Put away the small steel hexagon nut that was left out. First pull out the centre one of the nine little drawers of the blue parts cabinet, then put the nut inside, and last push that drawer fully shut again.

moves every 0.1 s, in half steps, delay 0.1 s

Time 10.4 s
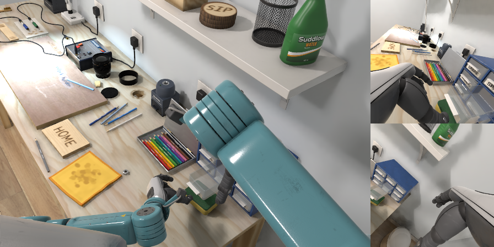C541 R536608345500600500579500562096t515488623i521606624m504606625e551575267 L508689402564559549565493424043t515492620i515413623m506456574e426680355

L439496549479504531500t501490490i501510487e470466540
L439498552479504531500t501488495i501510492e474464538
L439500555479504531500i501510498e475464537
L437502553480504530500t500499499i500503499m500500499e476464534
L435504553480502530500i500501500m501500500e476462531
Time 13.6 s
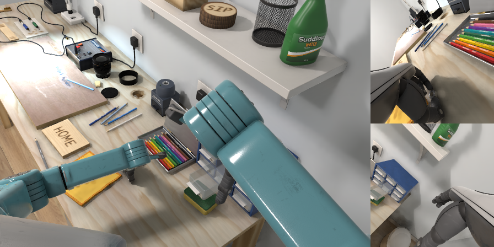C541 R536608345500600500579500562096t515488623i521606624m504606625e551575267 L467714433500600500559500420010t517470606i518435608m506456574e420664373

Lt500499500i501505500
Lt500499500i500505500
Lt500497500i500505500
Lt500500499i500501499
Lt501498498i501502498m500500498
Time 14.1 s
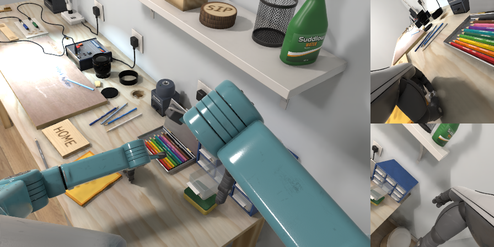C541 R536608345500600500579500562096t515488623i521606624m504606625e551575267 L467714433500600500559500420005t517469607i518441608m506456574e420664373

Lm500500497
Lt500496499i500504499m500500497
Li500504499m500500497
Lt500498499m500500497
Lm500500497
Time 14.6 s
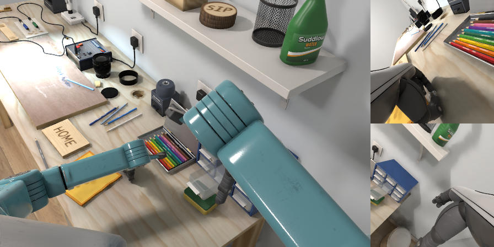C541 R536608345500600500579500562096t515488623i521606624m504606625e551575267 L467714433500600500559500420004t518468606i518441608m506456570e420664373

Lm500500497
hold
L500490500i501504498m500500497
L502478499e494488509
L506468498500504500500
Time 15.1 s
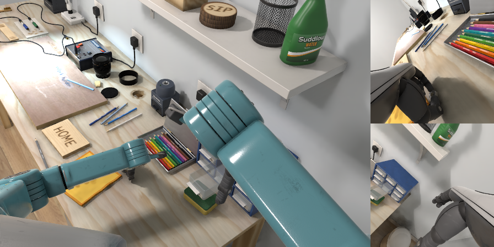C541 R536608345500600500579500562096t515488623i521606624m504606625e551575267 L467713433500600500559500420004t518468606i518440608m506456566e420663373

L514462495500508500500
L533454487502518499500
L551446481500528497500
L563438477500536497500
L569432475500538497500
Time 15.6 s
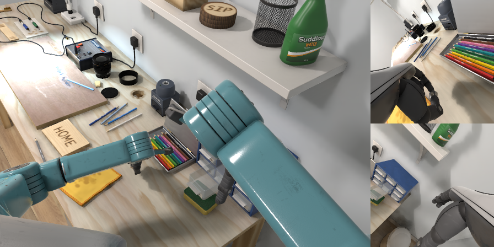C541 R536608345500600500579500562096t515488623i521606624m504606625e551575267 L475701430501600500546500411004t518467606i518440608m506456565e420660376

L571432474502540496500
L572436472502540496500
L568446473502538496500
L565456476500538497500
L565470476502540496500
